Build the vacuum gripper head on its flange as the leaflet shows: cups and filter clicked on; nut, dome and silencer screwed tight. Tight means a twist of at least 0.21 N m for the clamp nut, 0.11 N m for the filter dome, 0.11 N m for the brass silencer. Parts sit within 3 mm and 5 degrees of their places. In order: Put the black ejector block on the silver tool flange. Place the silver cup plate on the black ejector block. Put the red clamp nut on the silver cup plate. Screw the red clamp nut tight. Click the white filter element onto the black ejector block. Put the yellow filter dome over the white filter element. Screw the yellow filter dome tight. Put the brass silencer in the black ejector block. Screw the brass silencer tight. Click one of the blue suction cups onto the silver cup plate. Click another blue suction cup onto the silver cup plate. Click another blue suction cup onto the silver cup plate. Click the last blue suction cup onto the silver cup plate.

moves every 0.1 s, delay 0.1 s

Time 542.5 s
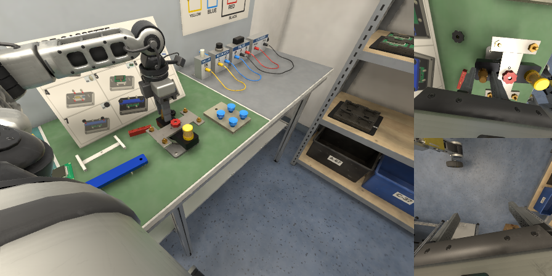C545 R621557241500600500540500592110e601489172 L470587364500600500566500425033e409536326 E536546

L500500500500443500500
L500500500500443500500
L500500500500444500500
L500500500500444500500
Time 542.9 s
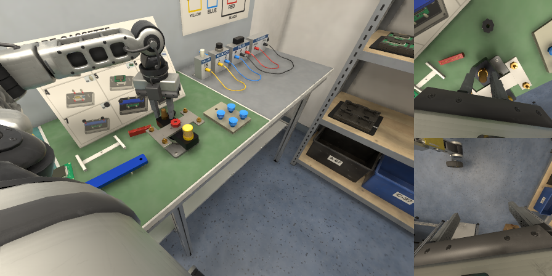C545 R621557241500600500540500592110e601490172 L470587364500600500600500499033e409536326 E536546

L500500500500444500500
L500500500500444500500
L500500500500446500500
L500500500499459500500
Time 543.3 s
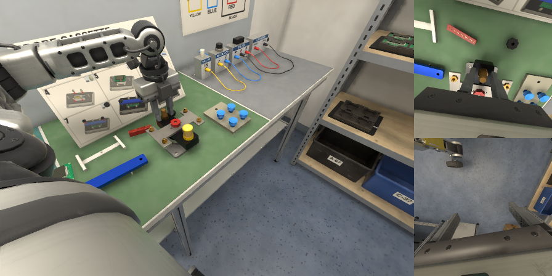C545 R621557241500600500540500592110e601490172 L470587364500600500569500573033e409536326 E536546

L500500500499475500467
L500500500500495500500
L500500500500514500500
L500500500500534500500
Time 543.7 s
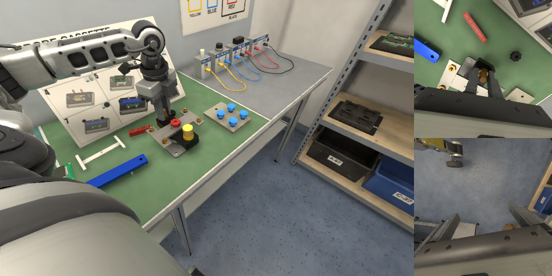C545 R621557241500600500540500592110e601490172 L470587364500600500548500588020e409537326 E536546

L500501500500548500500
L500501500500555500500
L500501500500556500500
L501500500500556500500
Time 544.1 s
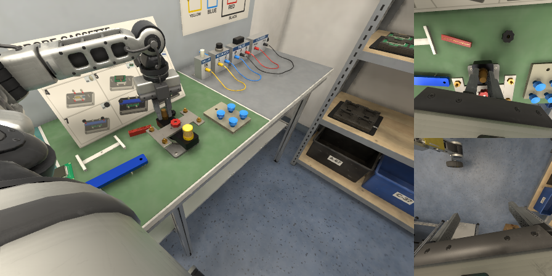C545 R621557241500600500540500592110e601490172 L470587364500600500593500536020e409537326 E536546

L501500500500557499500
L501500500500557499500
L500500500500556499500
L501500500500556500500
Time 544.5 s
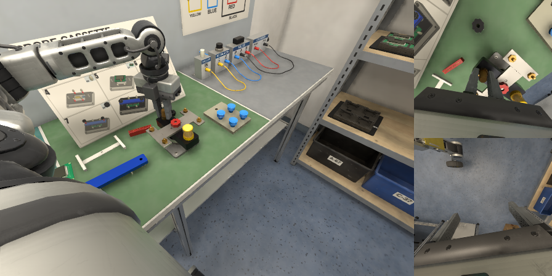C545 R621557241500600500540500592110e602490172 L470587364500600500589500455020e409537326 E536546

L501500500500556500500e500496501
L501500500500557499500
L501500500500556499500
L501500500500556500500
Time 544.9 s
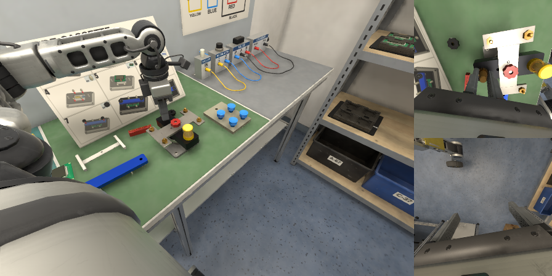C545 R621557241500600500540500592110e601489172 L470587364500600500527500404020e409536326 E536546

L501500500500557500500
L501500500500557500500
L501500500500556499500
L501500499499556500500
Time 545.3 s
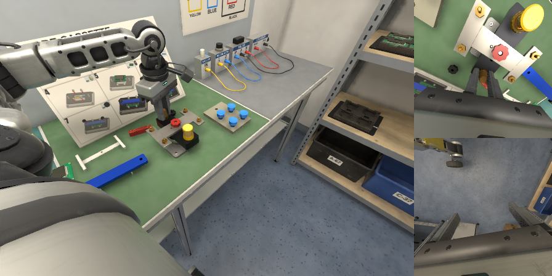C545 R621556241500600500540500592110e601489172 L470587364500600500446500416020e409536326 E536546

L501500499500556500500
L501500500500557500500
L501500500500557500500
L501499500499556500500
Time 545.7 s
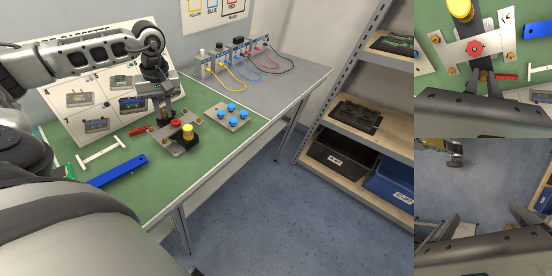C545 R621556241500600500540500592110e601489172 L470587364500600500401500483020e409536326 E536546

L501499500499553500500
L500499500500541500500
L500499500500525499515
L500500500500505499513
